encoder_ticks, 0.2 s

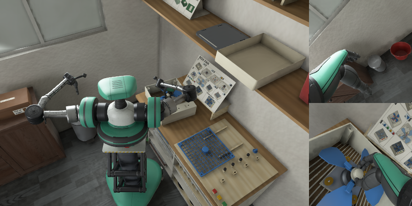R joints 93 56 -110 102 49 -82 116, 514 -319 878, 1 2 -100, 51 -86 -1, 26, tips 14 26 124, 24 67 125, 6 68 124, -10 40 64, -21 39 58. L joints 65 113 -49 136 77 -69 58, 365 405 1095, 0 0 -100, -91 -42 0, 96, tips 15 12 123, 21 -106 124, 4 -106 125, -13 -107 122, -28 -104 102. Torso joints 289. Base. Camera -842 -217 2271, 67 1 -74, 1 -100 -1
3102,2683,795,3213,2604,1113,3372,26,14,26,124,24,67,125,6,68,124,-10,40,64,-21,39,58,2786,3339,1495,3598,2924,1260,2704,96,15,12,123,21,-106,124,4,-106,125,-13,-107,122,-28,-104,102,289,0,0,2048

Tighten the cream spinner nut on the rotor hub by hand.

3058,2582,861,3073,2722,950,3577,11,18,55,114,22,54,121,5,54,120,-10,40,61,-20,39,56,2787,3338,1497,3598,2926,1257,2704,96,15,12,123,21,-106,124,4,-106,125,-13,-107,122,-28,-104,102,289,0,0,2048
